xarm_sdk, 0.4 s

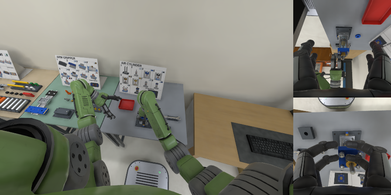R 418 59 152, 0 0 -100, 0 100 0, 15, tips 18 -16 131, 18 15 130, -18 15 130, -18 -16 130. L 449 281 201, 0 -65 -76, 100 0 0, 126, tips 18 74 147, 18 -74 147, -18 -74 147, -18 74 147. Base. Camera 106 13 847, 58 8 -81, 14 -99 0
right.set_servo_cartesian([418.1, 59.3, 151.7, 179.9, 0.1, -180.0])
right.set_gripper_position(100)
right.move_thumb(18.4, -15.5, 130.5)
right.move_index(18.4, 15.2, 130.4)
right.move_middle(-18.4, 15.3, 130.4)
right.move_ring(-18.4, -15.8, 130.3)
left.set_servo_cartesian([449.3, 281.0, 201.4, -179.9, 40.2, 89.9])
left.set_gripper_position(850)
left.move_thumb(18.4, 74.0, 146.6)
left.move_index(18.4, -74.1, 146.5)
left.move_middle(-18.4, -74.1, 146.5)
left.move_ring(-18.4, 74.1, 146.5)
base.move(0.0, 0.0, 0.0)

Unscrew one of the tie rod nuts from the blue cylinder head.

right.set_servo_cartesian([418.0, 59.6, 151.9, 180.0, -0.2, -179.9])
right.set_gripper_position(34)
right.move_thumb(18.4, -10.5, 130.5)
right.move_index(18.4, 10.2, 130.4)
right.move_middle(-18.4, 10.3, 130.4)
right.move_ring(-18.4, -10.8, 130.3)
left.set_servo_cartesian([449.2, 280.9, 201.4, -179.9, 40.1, 89.9])
